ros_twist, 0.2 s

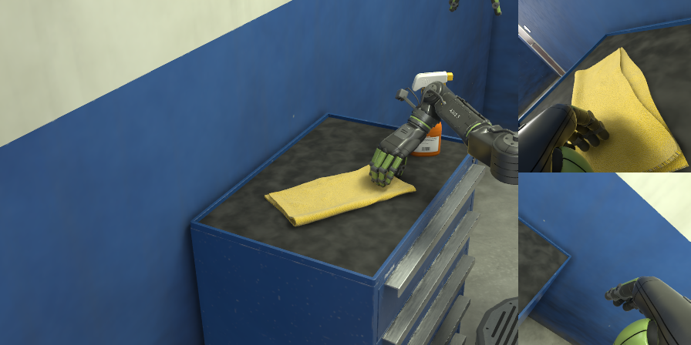R 356 59 336, 0 0 -100, 100 0 0, 96, tips 15 -12 123, 21 106 124, 4 106 125, -13 107 122, -28 104 102. L 420 454 19, 11 10 -99, -41 -90 -14, 59, tips 15 -10 124, 21 -84 125, 4 -84 125, -13 -85 122, -28 -87 109. Camera -158 1861 867, 49 -72 -48, -84 -54 -6

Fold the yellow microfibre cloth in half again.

right_twist: {linear: {x: 0.000, y: 0.000, z: 0.000}, angular: {x: 0.00, y: 0.00, z: 0.00}}
right_gripper: {position: 0.096}
right_thumb: {thumb_x: 0.000, thumb_y: 0.000, thumb_z: 0.000}
right_index: {index_x: 0.000, index_y: 0.000, index_z: 0.000}
right_middle: {middle_x: 0.000, middle_y: 0.000, middle_z: 0.000}
right_ring: {ring_x: 0.000, ring_y: 0.000, ring_z: 0.000}
right_little: {little_x: 0.000, little_y: 0.000, little_z: 0.000}
left_twist: {linear: {x: 0.000, y: -0.001, z: -0.001}, angular: {x: 0.00, y: 0.00, z: -0.02}}
left_gripper: {position: 0.050}
left_thumb: {thumb_x: -0.002, thumb_y: -0.026, thumb_z: -0.001}
left_index: {index_x: 0.000, index_y: 0.026, index_z: 0.000}
left_middle: {middle_x: 0.000, middle_y: 0.025, middle_z: 0.000}
left_ring: {ring_x: 0.000, ring_y: 0.024, ring_z: 0.000}
left_little: {little_x: 0.000, little_y: 0.030, little_z: 0.000}
